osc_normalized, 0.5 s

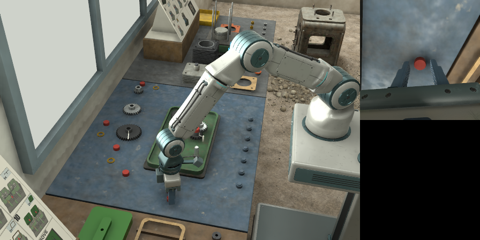R 535 334 11, 0 0 -100, -40 92 0, 41. Base. Camera 281 1265 1039, 19 -78 -60, -97 -24 1

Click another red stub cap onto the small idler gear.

[0.000, -0.003, -0.026, 0.000, 0.000, 0.000, 0.26, 0.000, 0.000, 0.000]
